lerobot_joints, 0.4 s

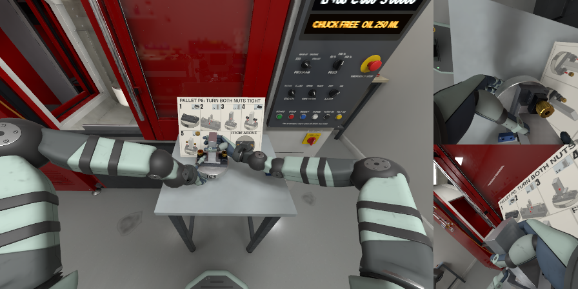R joints 99 36 54 101 -30 4 2, 550 41 1090, -12 99 0, 99 12 -2, 39, tips 12 14 105, 17 73 107, 4 57 104, -11 67 102. L joints 125 28 56 127 42 20 153, 505 55 1004, 84 -47 -25, 22 -12 97, 81, tips 13 10 103, 18 -91 103, 4 -90 105, -10 -91 102. Torso joints 742. Base. Head 0 43. Camera 143 0 1479, 72 0 -69, 0 -100 0
{"right_j1.pos": 99.3, "right_j2.pos": 35.7, "right_j3.pos": 54.2, "right_j4.pos": 101.4, "right_j5.pos": -30.4, "right_j6.pos": 3.7, "right_j7.pos": 2.1, "right_grip.pos": 49, "right_thumb_x.pos": 11.6, "right_thumb_y.pos": 13.6, "right_thumb_z.pos": 104.9, "right_index_x.pos": 17.1, "right_index_y.pos": 73.3, "right_index_z.pos": 107.2, "right_middle_x.pos": 3.5, "right_middle_y.pos": 57.5, "right_middle_z.pos": 104.0, "right_ring_x.pos": -10.7, "right_ring_y.pos": 67.3, "right_ring_z.pos": 101.7, "left_j1.pos": 124.7, "left_j2.pos": 28.0, "left_j3.pos": 55.5, "left_j4.pos": 126.7, "left_j5.pos": 42.3, "left_j6.pos": 20.0, "left_j7.pos": 153.3, "left_grip.pos": 100, "left_thumb_x.pos": 12.5, "left_thumb_y.pos": 10.5, "left_thumb_z.pos": 103.2, "left_index_x.pos": 18.5, "left_index_y.pos": -90.9, "left_index_z.pos": 103.3, "left_middle_x.pos": 3.9, "left_middle_y.pos": -90.3, "left_middle_z.pos": 105.3, "left_ring_x.pos": -10.0, "left_ring_y.pos": -91.1, "left_ring_z.pos": 102.0, "t1.pos": 741.6, "forward.pos": 0.0, "left.pos": 0.0, "turn_left.pos": 0.0, "pan.pos": 0.1, "tilt.pos": 43.4}

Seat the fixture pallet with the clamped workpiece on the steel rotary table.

{"right_j1.pos": 106.3, "right_j2.pos": 40.0, "right_j3.pos": 54.4, "right_j4.pos": 110.7, "right_j5.pos": -25.6, "right_j6.pos": 16.0, "right_j7.pos": 1.9, "right_grip.pos": 29, "right_thumb_x.pos": 14.5, "right_thumb_y.pos": 43.7, "right_thumb_z.pos": 99.0, "right_index_x.pos": 16.7, "right_index_y.pos": 54.8, "right_index_z.pos": 106.8, "right_middle_x.pos": 4.1, "right_middle_y.pos": 44.0, "right_middle_z.pos": 99.6, "right_ring_x.pos": -10.8, "right_ring_y.pos": 67.6, "right_ring_z.pos": 101.8, "left_j1.pos": 127.6, "left_j2.pos": 31.6, "left_j3.pos": 57.5, "left_j4.pos": 124.5, "left_j5.pos": 38.4, "left_j6.pos": 12.2, "left_j7.pos": 142.4, "left_grip.pos": 90, "left_thumb_x.pos": 12.6, "left_thumb_y.pos": 10.4, "left_thumb_z.pos": 103.4, "left_index_x.pos": 17.2, "left_index_y.pos": -74.3, "left_index_z.pos": 107.3, "left_middle_x.pos": 3.0, "left_middle_y.pos": -87.6, "left_middle_z.pos": 105.5, "left_ring_x.pos": -10.1, "left_ring_y.pos": -86.3, "left_ring_z.pos": 103.3, "t1.pos": 742.5, "forward.pos": -0.1, "left.pos": 0.0, "turn_left.pos": 0.0, "pan.pos": -0.1, "tilt.pos": 43.4}
